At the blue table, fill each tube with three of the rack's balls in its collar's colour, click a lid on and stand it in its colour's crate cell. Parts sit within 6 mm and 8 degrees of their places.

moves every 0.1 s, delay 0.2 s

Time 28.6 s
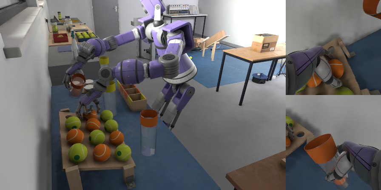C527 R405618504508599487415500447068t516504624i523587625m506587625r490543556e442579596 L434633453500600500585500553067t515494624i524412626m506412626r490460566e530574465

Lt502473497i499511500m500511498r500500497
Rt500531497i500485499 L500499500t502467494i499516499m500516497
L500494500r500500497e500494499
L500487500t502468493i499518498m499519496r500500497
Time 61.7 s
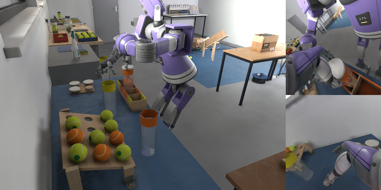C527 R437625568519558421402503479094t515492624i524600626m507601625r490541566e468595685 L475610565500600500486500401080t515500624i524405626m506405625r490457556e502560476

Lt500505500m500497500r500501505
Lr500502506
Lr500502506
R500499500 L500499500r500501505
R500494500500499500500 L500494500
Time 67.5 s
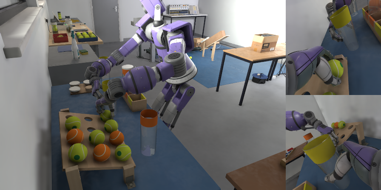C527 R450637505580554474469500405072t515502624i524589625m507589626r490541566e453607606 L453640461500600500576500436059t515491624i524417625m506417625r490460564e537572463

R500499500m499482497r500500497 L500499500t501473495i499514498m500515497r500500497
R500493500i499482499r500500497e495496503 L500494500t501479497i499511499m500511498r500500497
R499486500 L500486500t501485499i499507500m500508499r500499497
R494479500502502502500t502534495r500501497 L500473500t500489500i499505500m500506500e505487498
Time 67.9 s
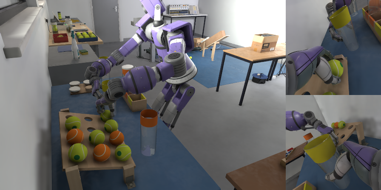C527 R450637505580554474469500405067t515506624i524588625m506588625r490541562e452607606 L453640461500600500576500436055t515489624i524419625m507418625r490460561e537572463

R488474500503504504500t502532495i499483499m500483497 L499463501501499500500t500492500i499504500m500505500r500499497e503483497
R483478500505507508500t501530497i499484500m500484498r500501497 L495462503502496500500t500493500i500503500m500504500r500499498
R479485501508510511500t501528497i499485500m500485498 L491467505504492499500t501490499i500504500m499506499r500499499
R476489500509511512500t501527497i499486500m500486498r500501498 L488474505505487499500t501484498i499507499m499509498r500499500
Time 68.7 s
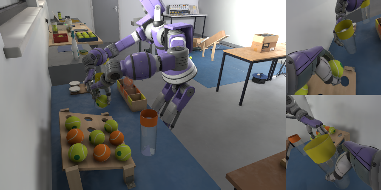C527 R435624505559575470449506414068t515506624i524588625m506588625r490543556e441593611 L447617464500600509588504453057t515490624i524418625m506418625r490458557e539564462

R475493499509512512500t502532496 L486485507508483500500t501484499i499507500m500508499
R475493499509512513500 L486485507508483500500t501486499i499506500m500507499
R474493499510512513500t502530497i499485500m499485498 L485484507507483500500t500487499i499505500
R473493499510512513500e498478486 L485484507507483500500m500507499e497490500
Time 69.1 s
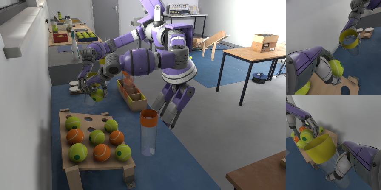C527 R423622505541587472434507426068t515505624i524588625m507588625r490543556e439584608 L441610467497598519597507477057t515490624i524418626m506418625r490457556e538562462

R474494499509511512500t502529497i499486500m500486498e500479485 L486485507507483500500
R476494499509511511500t502530496m500485498 L486484507507483500500
R480495499508510510500t502533495i498484499m500484497 L486485507507483500500i500506499
R485497499506507508500t502534495i498483499m499483497 L486485506508483499500t500486499m500508499
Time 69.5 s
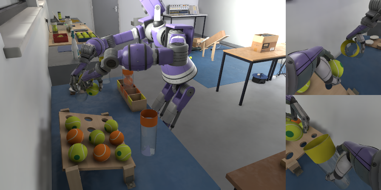C527 R411619504520596480421504439068t515505624i524588626m507588625r490543556e439576602 L435604470491596528600508503057t515490624i523418626m506418625r490457556e537558463

R490497499504504505500 L486484507507483499500t500485499
R495499500502502503500 L485484508507483500500t500486499
Rt502533495 L486485507507483500500
L487486506507484500500
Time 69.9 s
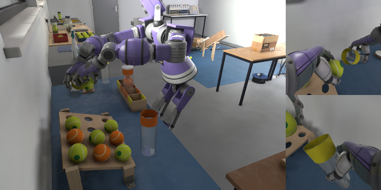C527 R405618504509599487415501447067t515506624i523588626m506588625r490543556e440573597 L429597473485592535596505529057t515490624i524418625m506418626r490457556e534555463

L489487506506486500500
L492491505504489500500
Rt502531496i499484499m500484498 L495494503503493500500
hold
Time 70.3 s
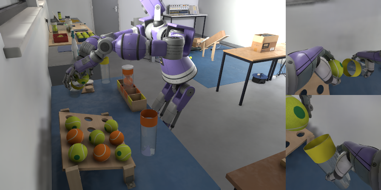C527 R405618504508599487415500447067t515506624i523588626m506588625r490543556e440573598 L423591476476589539587501549057t515490624i524418625m506418626r490457556e531552464

L499499500t501487499m500507499
Ri499485499m500485498
Rt502530496
L500500501
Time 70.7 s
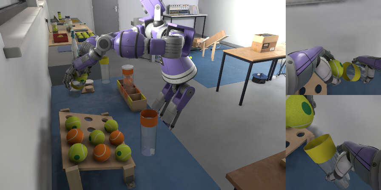C527 R405618504508599487415500447067t515506624i523588625m506588625r490543556e440573598 L422590477475588540585500553057t515490624i524418625m506418626r490457556e530552464

L498504505500499500500
L495508510
Rt501529497i499486500m500486498 L491514515500499499500e489498503
L489518519500499499500
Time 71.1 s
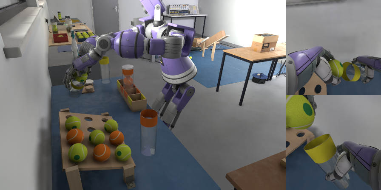C527 R405618504508599487415500447068t515506624i523588625m506588625r490543556e440573598 L421591478474588540584500554058t515490624i524418625m506418626r490457556e529552464

L490516516500499500500
L493513512t500490499i499504500m500506499
Rt502531496i499484499m500484498 L497507506t500497500i500502500m500502500
Rt502532495 L499502502t500501500i500499500m500499500
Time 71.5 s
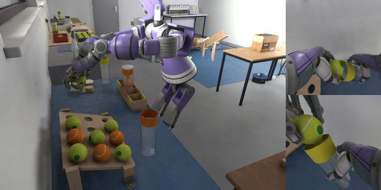C527 R405618504508599487415500447068t515505624i523588626m506588625r490543556e440573598 L417598485475588539584500555058t515490624i524418625m506418626r490457556e524553466

Lt500501500i500499500
Lt500501500i500498500m500498500
Lt500501500i500497500m500498500
Rt502530497i499485500m500485498 Lt500505500i500494500m500494500r500501502
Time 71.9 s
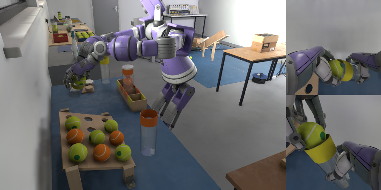C527 R405618504508599487415500447067t515506624i524588625m506588626r490543556e440573598 L417599486474588539584500555062t515493624i524416625m506416626r490457556e524553466

Rt501527497i499486499m500486498 Lt500508500i500491500m500491500r500501505
Rt501525498i499488500m500487499 Lt500506500m500493500r500503506
Rt501524498m499488498 Lt500502500r500502507
Rt502524498
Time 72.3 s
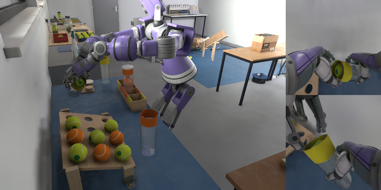C527 R405618504508599487415500447068t515505624i524588625m507588626r490543556e440573598 L417599486474588539584500555076t515499624i524408625m506408626r490458559e524553466

Rt502527498i499487500m500487498 L503496496r500500503
Rt502529497i499486499m500486498 L506491491
Rt502531496i499485499m500485497 L513488483499498499500r500500501
Rt503533495i499484499m500484497 L521489474498496497500
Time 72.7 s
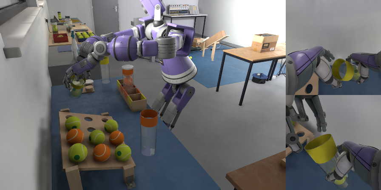C527 R405618504508599487415500447068t515505624i524588625m506588626r490543556e440573598 L417598485474588539584500555078t515500624i524407625m506406626r490460565e525553465

L529499469495493495500
Rt502532496 L533511467493489492500e522496496
L534517466492487490500e520497497
Rt501529497i499486500m499486498 L534518467492487490500
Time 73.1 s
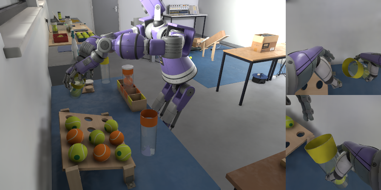C527 R405618504508599487415500447067t515505624i524588625m507588626r490543556e440573598 L427596473476591533579499561078t515500624i524407625m506406626r490460566e535552463

L535521467492487490500
Rt501528497i499487500 L534519466491487491500
L534519466491487491500
Rt501529497i499486500 L534519467492487490500
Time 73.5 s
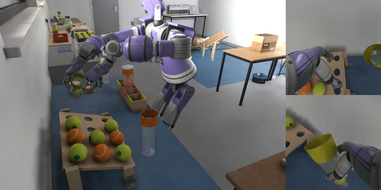C527 R405618504508599487415500447068t515505624i524588625m506588626r490543556e440573598 L442604458485597518565497576078t515500624i524407625m506406626r490460566e543553462

Rt501530496 L532518469493488490500
L528516472493489492500
Rt501531496i499485499m500485498 L520512480495492495500
L512508487497495496500
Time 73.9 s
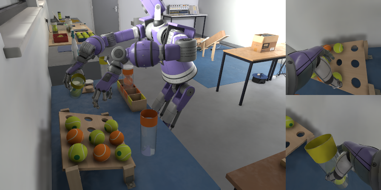C527 R405618504508599487415500447068t515506624i524588626m506588626r490543556e440573598 L457612444496600505550498587078t515500624i524407625m506406626r490460566e547556462

L506504494
Rt502530496 L501501499
hold
Rt502529497i499486500
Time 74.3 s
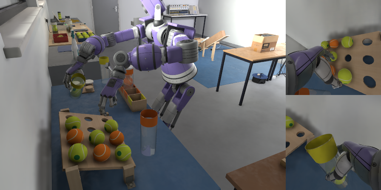C527 R405618504508599487415500447068t515506624i524588625m506588626r490543556e440573598 L462615439500600501544500590078t515500624i524407625m506406626r490460566e548556462

L500500500
Rt502528497m500486498 L500504500e499496500
L500510500e498498500
Rt502530496m500485497 L500519500
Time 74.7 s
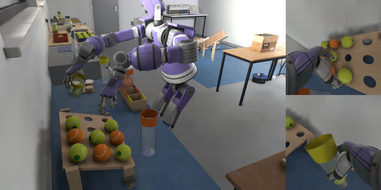C527 R405618504508599487415500447068t515505624i524588626m506588626r490543556e440573598 L462616439500600500544499590078t515500624i524407625m506406626r490460566e548556462

L501529500
L500533500
L500534501
L500531501
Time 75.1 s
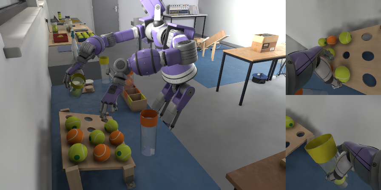C527 R405618504508599487415500447068t515506624i524588626m506588626r490543556e440573598 L462627439500600501544499590078t515500624i524407625m506406626r490460566e546558462

L500528500
L500520500
Rt501529497m500485498 L500513500
L500506500
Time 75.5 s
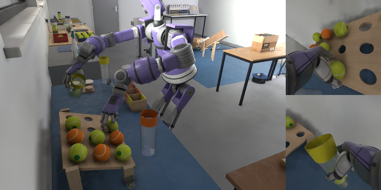C527 R405618504508599487415500447068t515506624i524588626m506588626r490543556e440573598 L462638439500600501544499590078t515500624i524407625m506406626r490460566e543562462

hold
L500500500
Lt500497500i500503500m500502500
Rt502531496i498485499 Lt500492500i500509500m500508500
Lt500489500i500512500m500511500
Lt500496500i500502500m500501499
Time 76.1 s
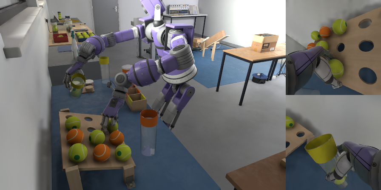C527 R405618504508599487415500447068t515505624i524588626m507588626r490543556e440573598 L462640439500600500544500590075t515498624i524408625m506408626r490460566e543563462

Lt500487500i499505500m500504499r500500498
Lt501475497i499511499m500510498r500500497
L500499500t502468494i499517498m500515497r500500497
Rt502529496i499486499 L500494500r500500497
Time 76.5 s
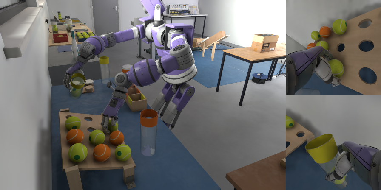C527 R405618504508599487415500447068t515506624i524588625m507588626r490543556e440573598 L462640439500600501544499590061t515490625i524415625m506414625r490460565e543563462

L500487500t503469493i498520498m500518497r500500497e503493500
L500474500t502474495i498517499m500515498r500500497e505489500
Rt501528497m500486498 L498464502t501480497i499513499m500511499r500500497
Rt501526498i499487500 L492459508501503502500t501485498i499509499m500507499r500499497
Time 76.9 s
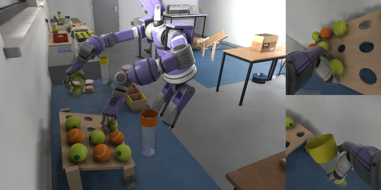C527 R405618504508599487415500447068t515506624i524588625m507588626r490543556e440572598 L462636439500600500544500590055t515487624i524417625m506417625r490460561e544560462

Rt501525498i499488500m500487499 L485458516504506504500t501489499i499506499m500505499
Rt501524498m499488499 L477463523506509506500t501492500i499505500m500503500r500499498
Rt501525498 L472469528507511508500t500494500i500504500m500502500r500499499
Rt501527498i499487500m500487498 L470473530507511508500t500492499i500505500e492491500
